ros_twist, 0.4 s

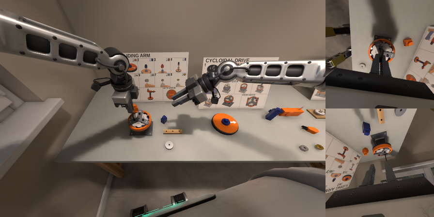R 421 -150 207, 20 74 -64, -97 26 0, 28. L 444 39 178, 1 1 -100, 95 -30 0, 5. Base. Head -14 49. Camera 116 -19 529, 64 -16 -75, -25 -97 0

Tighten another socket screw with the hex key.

right_twist: {linear: {x: 0.000, y: 0.000, z: 0.000}, angular: {x: 0.00, y: 0.00, z: 0.00}}
right_gripper: {position: 0.028}
left_twist: {linear: {x: 0.000, y: -0.001, z: -0.003}, angular: {x: 0.00, y: 0.00, z: -1.25}}
left_gripper: {position: 0.000}
cmd_vel: {linear: {x: 0.000, y: 0.000}, angular: {z: 0.000}}
head: {pan: 0.00, tilt: 0.00}
